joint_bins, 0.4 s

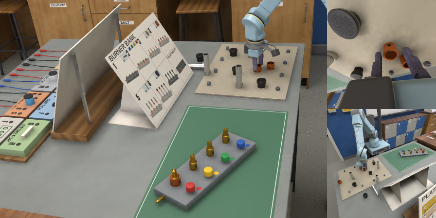R joints 46 41 15 103 -27 44 -18, 476 -304 35, 0 0 -100, -29 -96 0, 44. Torso joints 518. Base. Camera 261 1320 860, 31 -80 -52, -95 -30 -11

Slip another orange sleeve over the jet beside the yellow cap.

128 130 127 128 128 126 129 156 128 128 128 128
